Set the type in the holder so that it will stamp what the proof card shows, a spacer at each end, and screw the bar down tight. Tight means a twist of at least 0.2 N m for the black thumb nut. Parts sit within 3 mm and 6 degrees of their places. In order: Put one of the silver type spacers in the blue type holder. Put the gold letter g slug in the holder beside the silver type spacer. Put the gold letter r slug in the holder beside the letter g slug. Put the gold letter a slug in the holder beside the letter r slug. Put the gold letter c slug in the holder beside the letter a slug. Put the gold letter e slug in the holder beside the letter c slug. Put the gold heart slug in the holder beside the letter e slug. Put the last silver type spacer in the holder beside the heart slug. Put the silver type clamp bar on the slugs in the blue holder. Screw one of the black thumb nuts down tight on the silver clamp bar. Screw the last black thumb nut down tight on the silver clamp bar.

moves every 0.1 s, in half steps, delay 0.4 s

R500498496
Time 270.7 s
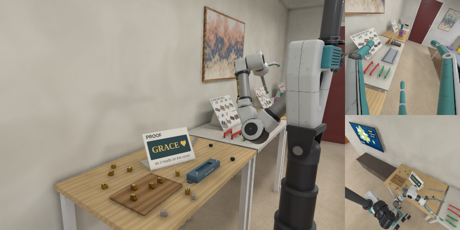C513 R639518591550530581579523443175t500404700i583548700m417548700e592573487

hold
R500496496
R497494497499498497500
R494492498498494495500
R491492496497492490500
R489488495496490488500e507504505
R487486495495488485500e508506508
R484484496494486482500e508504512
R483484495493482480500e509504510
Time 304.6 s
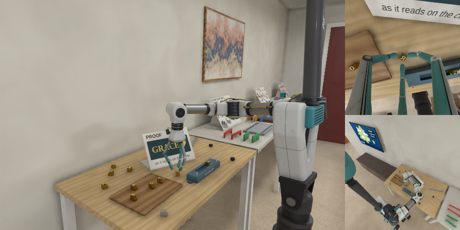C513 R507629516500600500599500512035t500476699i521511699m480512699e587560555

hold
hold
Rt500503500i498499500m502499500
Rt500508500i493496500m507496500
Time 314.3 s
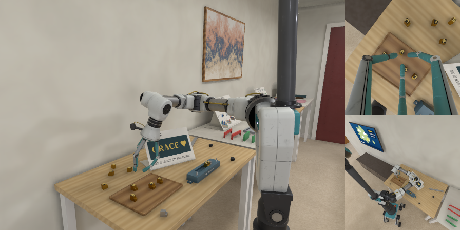C513 R464611477467594501546515588035t500476699i521512699m479512699e535551552

hold
hold
hold
hold
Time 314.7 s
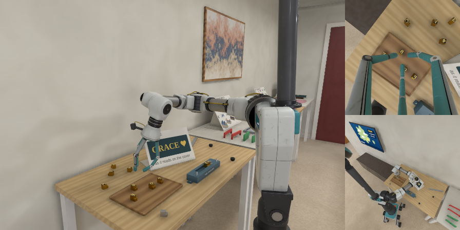C513 R464611478466594501545516588035t500476699i521512699m479512699e535551552

R480500517492524499500
R458502537482550496500
R442504553475578496500
R439504556472592499500
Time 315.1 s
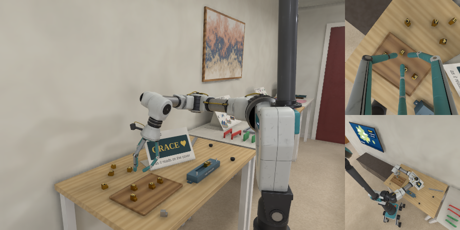C513 R464611477466594501545515588035t500476699i521512699m479512699e535551552

R442504553471600502500
R447502550471602504500
R450502547470602507500
R452502543470602507500
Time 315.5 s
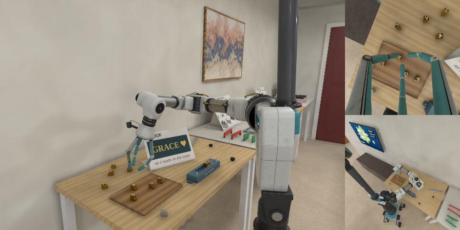C513 R458612484469595501569522569035t500476699i521512699m479512699e535552552

R454500542470602507500
R454502542469602506500
R454502542469602506500e492510493
R454504542468602504500
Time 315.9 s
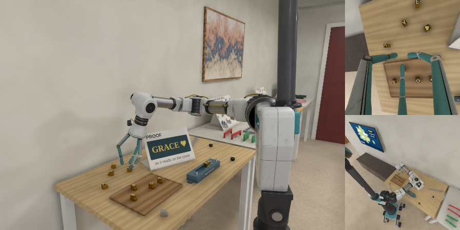C513 R448613493468595503594531514035t500476699i521512699m479512699e535555551

R451504542468604501500
R451506542469602496500
R450512543470602487500
R448516544472600479500
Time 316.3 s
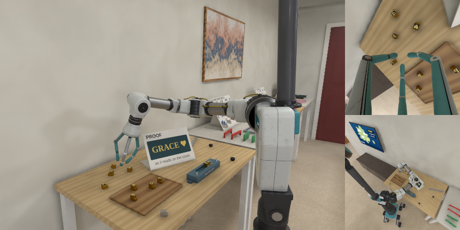C513 R440614500468595505583531454035t500476699i521512699m479512699e534558550

R445528544476600471500
R447538542479596466500
R458554531484584469500
R473560520492568476500
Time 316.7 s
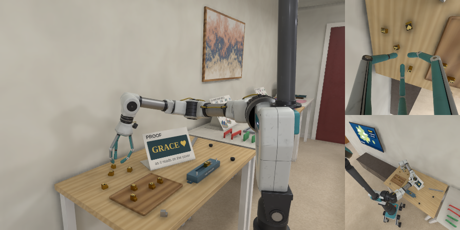C513 R432615508475597505542515411035t500476699i521512699m479512699e529559546

R490546510498544487500
R498524504
hold
hold
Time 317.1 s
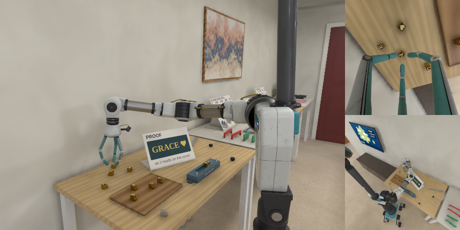C513 R425623514496600500491500400035t500476699i521512699m479512699e517559533

R502498499500500500500
hold
hold
hold
